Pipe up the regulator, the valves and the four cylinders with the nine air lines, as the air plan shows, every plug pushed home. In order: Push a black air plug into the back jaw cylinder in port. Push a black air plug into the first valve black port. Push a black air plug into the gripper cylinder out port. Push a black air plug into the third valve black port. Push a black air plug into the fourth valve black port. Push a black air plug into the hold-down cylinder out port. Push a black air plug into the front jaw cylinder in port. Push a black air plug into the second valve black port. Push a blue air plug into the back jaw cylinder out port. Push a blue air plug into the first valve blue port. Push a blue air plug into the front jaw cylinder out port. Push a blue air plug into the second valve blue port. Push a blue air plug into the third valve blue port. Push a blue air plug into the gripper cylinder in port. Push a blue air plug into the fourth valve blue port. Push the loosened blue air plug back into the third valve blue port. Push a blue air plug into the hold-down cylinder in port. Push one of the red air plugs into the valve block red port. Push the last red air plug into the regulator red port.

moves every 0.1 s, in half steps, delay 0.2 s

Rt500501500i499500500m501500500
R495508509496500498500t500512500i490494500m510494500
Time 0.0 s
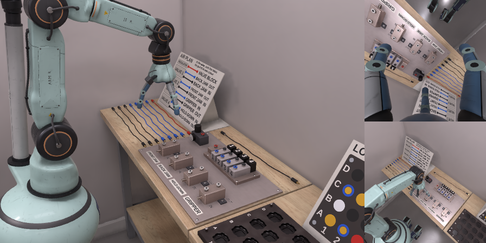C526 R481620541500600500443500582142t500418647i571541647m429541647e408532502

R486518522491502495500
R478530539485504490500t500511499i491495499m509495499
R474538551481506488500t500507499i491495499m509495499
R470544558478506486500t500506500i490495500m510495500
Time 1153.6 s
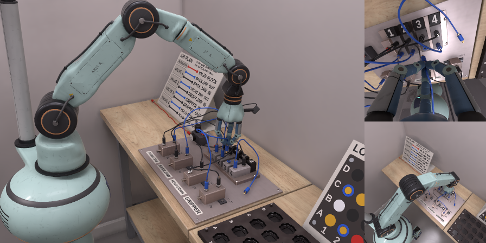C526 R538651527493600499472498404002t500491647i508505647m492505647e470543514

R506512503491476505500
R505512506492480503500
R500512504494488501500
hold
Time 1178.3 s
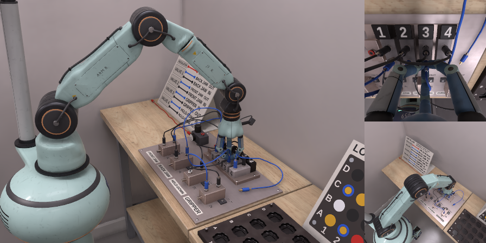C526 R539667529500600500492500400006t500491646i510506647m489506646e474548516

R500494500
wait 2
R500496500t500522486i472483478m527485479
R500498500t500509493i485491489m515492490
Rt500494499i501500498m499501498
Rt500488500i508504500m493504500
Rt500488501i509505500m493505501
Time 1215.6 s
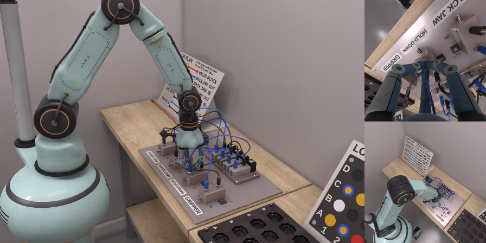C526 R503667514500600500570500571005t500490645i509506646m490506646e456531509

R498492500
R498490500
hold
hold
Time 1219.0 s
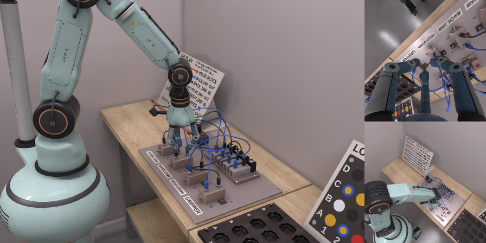C526 R496642506500600500570500571025t500479646i518511646m482510646e433519504

R496486496
hold
hold
hold
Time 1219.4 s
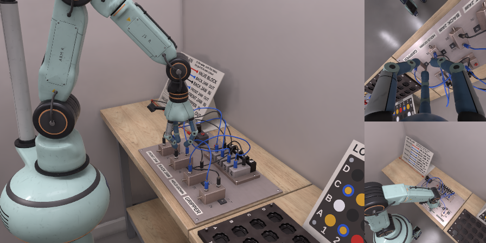C526 R495639505500600500570500571025t500479646i518511646m482510646e430518503

R495486511500496500500
R488470521500492498500
R480456536500490498500
R475452549500486498500
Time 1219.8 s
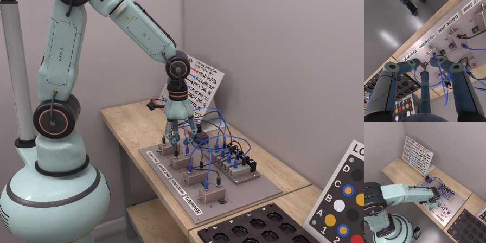C526 R494636508501600500568500573025t500479646i518511646m482510646e427517504

R472460559500482498500
R473470565500478498500
R476478569500476496500
R478482573500476496500
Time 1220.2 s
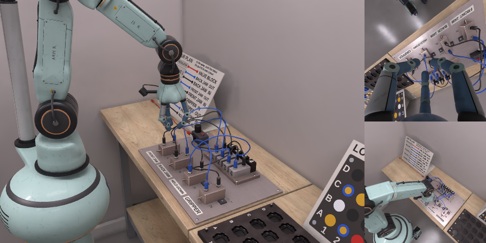C526 R488626522503600499556499583025t500479646i518511646m482510646e416515504

R480486575502476498500
R484488574502476498500
R487490578502476496500
R487492580502476496500
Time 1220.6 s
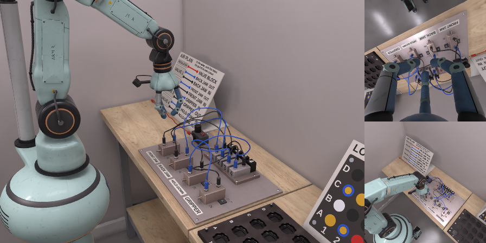C526 R484623536506600499543498590025t500479646i518511646m482510646e414515504

R489494580502476496500
R493496581500474496500
R495502579500474496500
R497506577502474496500
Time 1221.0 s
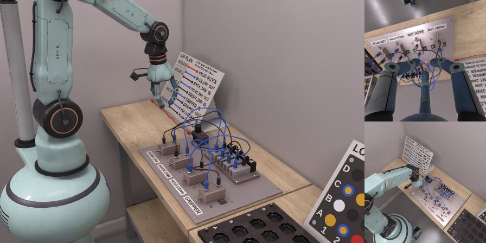C526 R482622553510600500525497597025t500479646i518511646m482510646e416516507

R496510575502476496500
R497512577502476496500
R499516579502476496500
R503520576502476496500
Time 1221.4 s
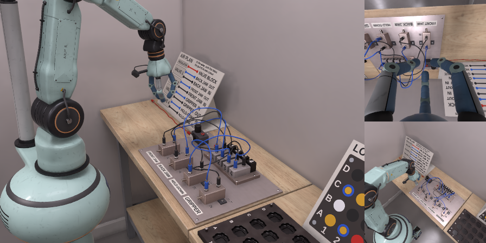C526 R481624570513599502506497600025t500479646i518511646m482510646e421517515

R505524576500474496500
R508526574500474496500
R514530571502472496500
R519534564502472496500
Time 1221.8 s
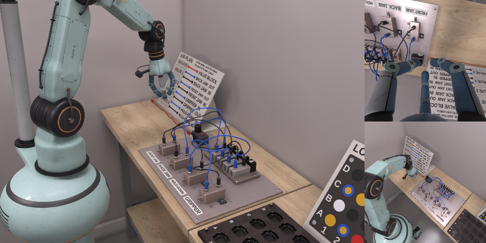C526 R482629589515599504485498599025t500479646i518511646m482510646e427521525

R521542558502476496500
R524552554502480496500
R523560546502484496500
R521564540502486496500
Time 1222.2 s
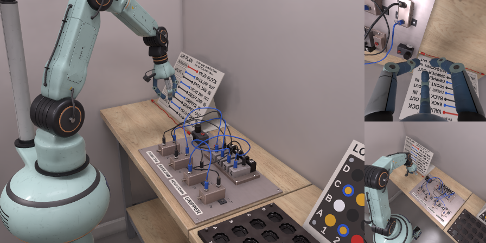C526 R487639601517598507468499595025t500479646i518511646m482510646e434528537

R520566534500488496500
R523568528500488498500
R520556520502490498500
R515538512502492498500
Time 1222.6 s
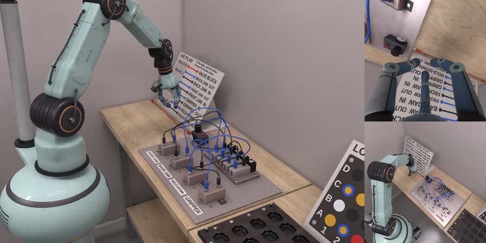C526 R491652608518598508460500592025t500479646i518511646m482510646e441537547

R506520503
hold
hold
hold
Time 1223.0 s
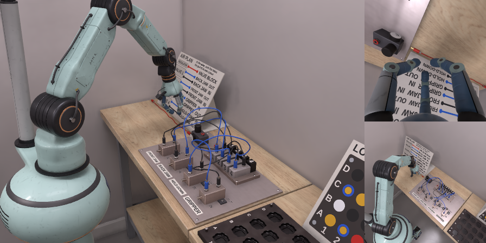C526 R493657609518598509457500590025t500479646i518511646m482510646e443540549

hold
Rt500485500i496497500m505498500
hold
Rt500485500
Rt500488500i498499500
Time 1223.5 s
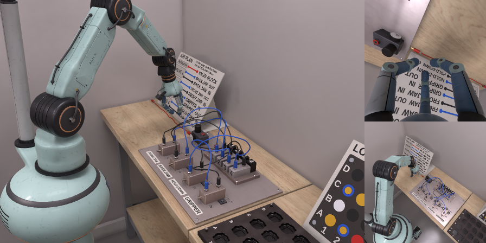C526 R493657609518598509457500590029t500467646i515508646m486509646e443540549

hold
hold
hold
hold
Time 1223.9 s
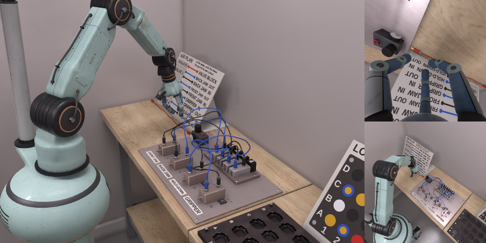C526 R493657609518598509457500590033t500457646i514508646m487508646e443540549

hold
R506508501502500498500
R512516503504500496500
R517524504505500493500
R521530506505500491500
R521534506507500491500
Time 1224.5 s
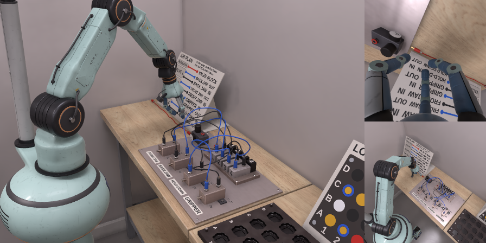C526 R496661610522597512457499590033t500457646i514508646m487508646e444541550

R519534508507500491500
R519534508507500491500
R519536508505500491500
R517534508
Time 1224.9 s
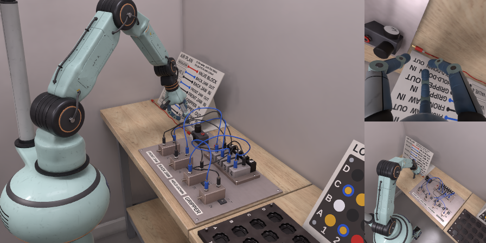C526 R500669612528595516457497590033t500457646i514508646m487508646e447546553

R515532508502500498500
R511528505
R506520503
R504510502
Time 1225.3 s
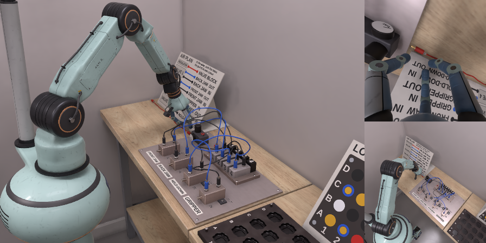C526 R503675613529594517457497590033t500457646i514508646m487508646e450551556

hold
hold
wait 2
R500504498
R498508498
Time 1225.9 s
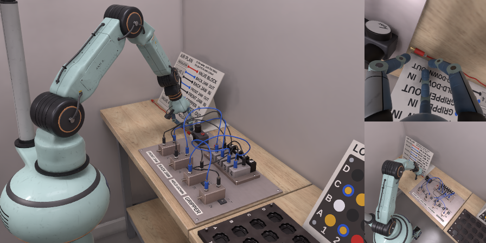C526 R504676613529594517457497590033t500457646i514508646m487508646e451552557

R500512498500502500500
R500514498
R500514498
R500510500
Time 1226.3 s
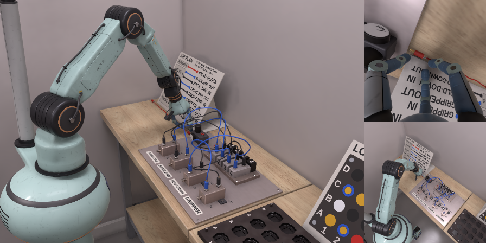C526 R503679613530594517458497591033t500457646i514508646m487508646e451553557

R500504500
hold
hold
hold
hold
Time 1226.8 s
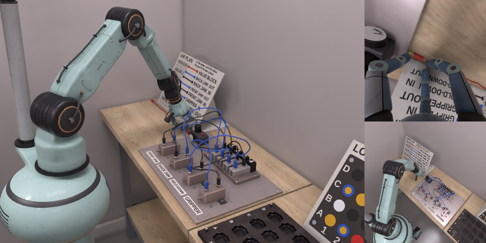C526 R503680613530594517458497591033t500457646i514508646m487508646e452554558

R500504502
R498506502
R498506500
hold
R500504500
R500506500
